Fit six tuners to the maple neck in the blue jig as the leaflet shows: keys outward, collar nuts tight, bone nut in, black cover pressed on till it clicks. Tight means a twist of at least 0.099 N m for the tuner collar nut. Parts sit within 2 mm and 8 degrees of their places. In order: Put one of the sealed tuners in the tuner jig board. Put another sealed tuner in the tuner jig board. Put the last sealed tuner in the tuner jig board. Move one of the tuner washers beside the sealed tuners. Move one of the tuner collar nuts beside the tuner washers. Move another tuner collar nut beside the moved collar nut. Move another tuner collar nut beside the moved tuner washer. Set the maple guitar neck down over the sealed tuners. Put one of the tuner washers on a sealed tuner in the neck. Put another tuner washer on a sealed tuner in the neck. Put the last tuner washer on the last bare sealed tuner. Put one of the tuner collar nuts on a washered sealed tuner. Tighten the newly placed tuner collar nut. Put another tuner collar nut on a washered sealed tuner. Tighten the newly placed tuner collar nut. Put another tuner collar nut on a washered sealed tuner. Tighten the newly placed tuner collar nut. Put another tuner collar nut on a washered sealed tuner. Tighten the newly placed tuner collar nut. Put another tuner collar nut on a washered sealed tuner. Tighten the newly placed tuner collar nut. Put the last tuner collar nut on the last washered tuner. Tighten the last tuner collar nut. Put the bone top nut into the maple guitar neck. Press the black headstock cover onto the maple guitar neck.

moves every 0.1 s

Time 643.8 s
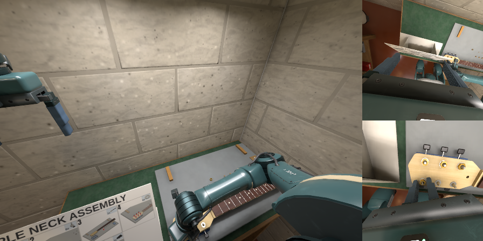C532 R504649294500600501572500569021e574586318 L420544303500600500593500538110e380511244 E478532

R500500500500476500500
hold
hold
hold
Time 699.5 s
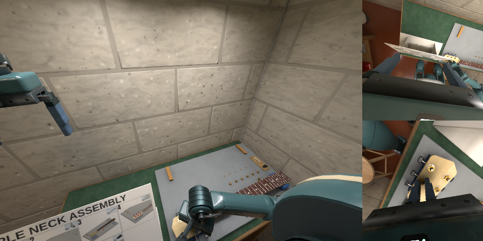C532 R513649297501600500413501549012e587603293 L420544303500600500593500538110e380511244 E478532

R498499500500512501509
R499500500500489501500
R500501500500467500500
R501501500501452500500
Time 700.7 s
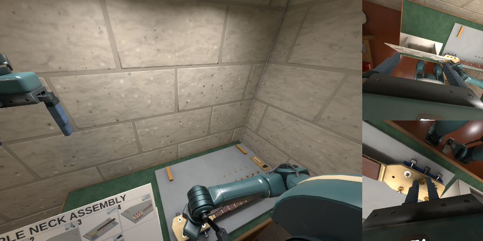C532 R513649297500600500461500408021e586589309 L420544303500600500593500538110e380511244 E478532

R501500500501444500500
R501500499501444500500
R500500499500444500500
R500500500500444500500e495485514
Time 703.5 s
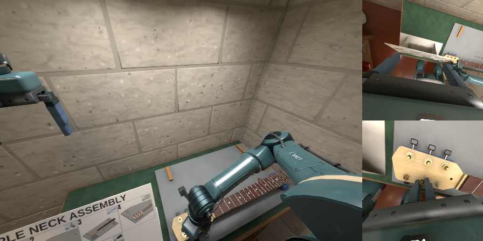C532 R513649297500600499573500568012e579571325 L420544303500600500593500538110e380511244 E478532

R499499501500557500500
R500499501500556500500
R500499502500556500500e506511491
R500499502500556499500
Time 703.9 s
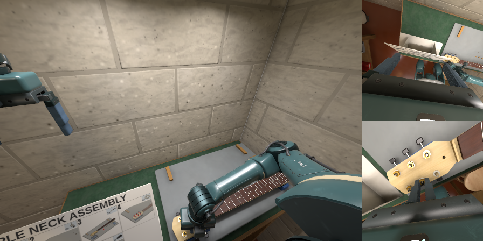C532 R513649297500600499600500493012e582576321 L420544303500600500593500538110e380511244 E478532

R500499502500556499500
R500499502500557499500
R500499501500556500500
R500499501499556500500
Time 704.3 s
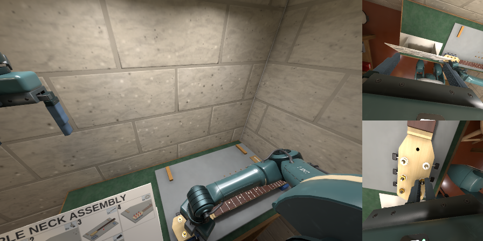C532 R513649297500600500564500423012e584582316 L420544303500600500593500538110e380511244 E478532

R500499501499556500500
R501499500499556499500e503510490
R501499500499556499500
R500499500499556499500
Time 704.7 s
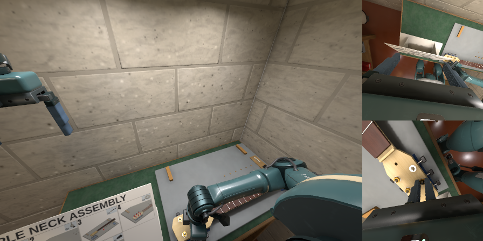C532 R513649298500600500488500401012e586587311 L420544303500600500593500538110e380511244 E478532

R500499499499556500500
R500499499499557500500
R500499499499557500500
R499499499499556500500
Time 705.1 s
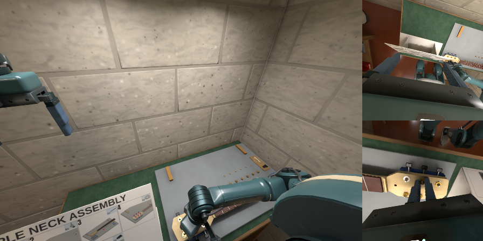C532 R513649298500600500420500440012e587593305 L420544303500600500593500538110e380511244 E478532

R499498499499556500500
R498498499499556500500e500512486
R498498499499555501500
R497498499499554501500
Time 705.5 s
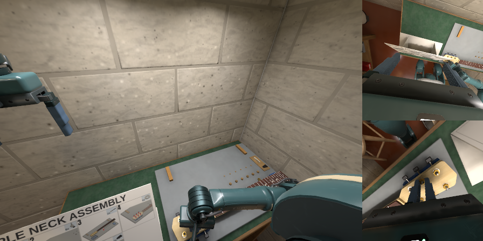C532 R514649298501600500401501516012e587598299 L420544303500600500593500538110e380511244 E478532

R497498499499547501500
R497498499499535501514
R497499499500512502509
R497499499500489502500
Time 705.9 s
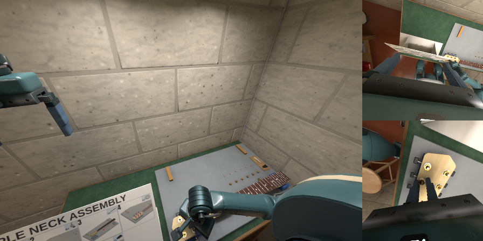C532 R513649297501600500420500560021e587602293 L420544303500600500593500538110e380511244 E478532

R499500500500466500500
R500500500501452500500
R500501500501445500500
R500500499501444500500
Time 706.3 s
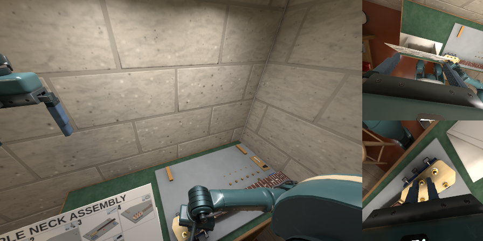C532 R513649297500600500400500504021e587597299 L420544303500600500593500538110e380511244 E478532

R500500499501444500500
R501500500501444500500
R501500500501444500500
R500500500501443500500
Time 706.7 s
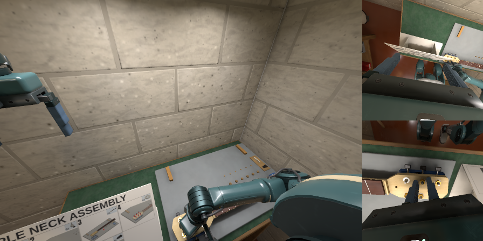C532 R513649297500600500428501431021e587592306 L420544303500600500593500538110e380511244 E478532

R500500499501443500500
R501500500500444500500
R501500500500444500500
R500500500501444500500
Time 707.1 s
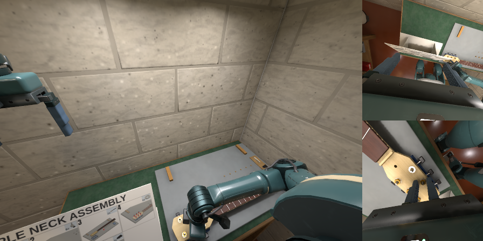C532 R513649298500600500501500400021e586586312 L420544303500600500593500538110e380511244 E478532

R500500499501444501500
R500500500501443501500
R501500500501444500500
R501500500501444500500e493485514
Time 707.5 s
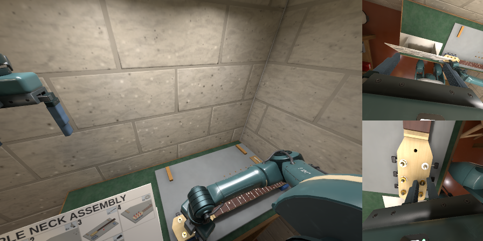C532 R513649298500600500573500432021e584581317 L420544303500600500593500538110e380511244 E478532

R500500500500444500500
R500500500501444500500
R501500500501444500500
R501500500501444500500
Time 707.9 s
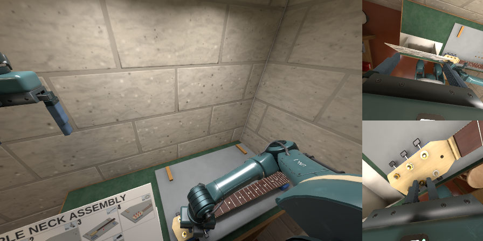C532 R513649297500600500600500506021e581575322 L420544303500600500593500538110e380511244 E478532

R501500500500444500500
R500500500500444500500
R501500500501445500500
R501500500501446500500
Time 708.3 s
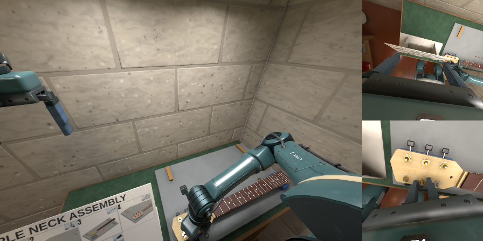C532 R513649298500600500565500576021e578569326 L420544303500600500593500538110e380511244 E478532

R500500500500453500500
R500500500500463500500
R500500500500479500500
hold
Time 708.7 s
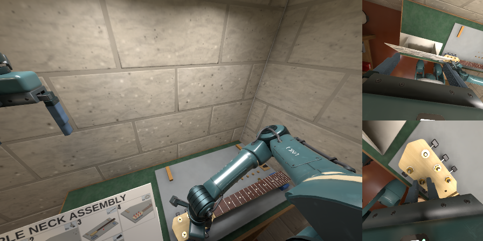C532 R513649297500600500518500598021e575565328 L420544303500600500593500538110e380511244 E478532

R500500500
hold
R500500500500502500488
R500500500500508500500
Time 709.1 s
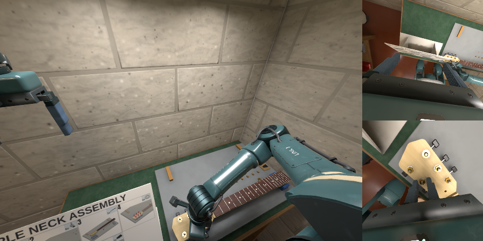C532 R513649297500600500519500598017e575565328 L420544303500600500593500538110e380511244 E478532

R500500500500518500500
R500500500500534500500
R500500500500548500495
R499500500499554500500e508512492
